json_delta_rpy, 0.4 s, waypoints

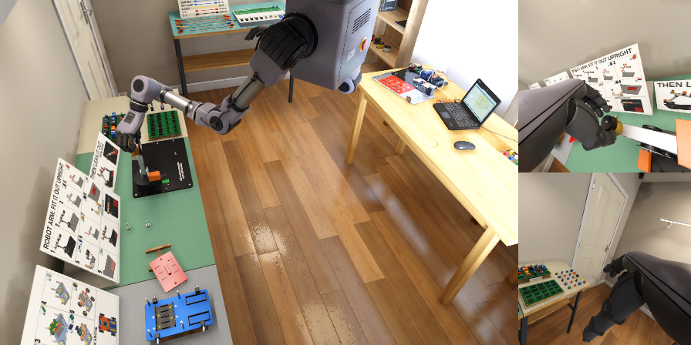R 473 -277 1247, 43 27 -86, 90 -22 38, 96, tips 15 -12 123, 26 105 124, 5 106 125, -16 106 122, -40 102 103. L 551 428 1108, 0 1 -100, -1 -100 -1, 34, tips 15 -22 124, 23 -72 125, 5 -71 125, -13 -72 122, -33 -72 110. Base. Camera -427 1020 1947, 41 -60 -69, -83 -56 0

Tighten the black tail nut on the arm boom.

{"right": {"position": {"x": -0.3, "y": 0.1, "z": -0.4}}, "left": {"position": {"x": -0.3, "y": -0.2, "z": -1.2}, "rotation": {"roll": -0.7, "pitch": 0.2, "yaw": 0.0}, "grip": 0.32, "thumb": {"thumb_x": 0.0, "thumb_y": -2.5, "thumb_z": 0.0}, "index": {"index_x": 0.0, "index_y": 3.0, "index_z": 0.0}, "middle": {"middle_x": 0.0, "middle_y": 3.5, "middle_z": 0.0}, "ring": {"ring_x": 0.0, "ring_y": 3.5, "ring_z": 0.0}, "little": {"little_x": 0.5, "little_y": 2.5, "little_z": 0.0}}, "base": {"forward": 0.0, "left": 0.2, "turn_left": 0.0}}
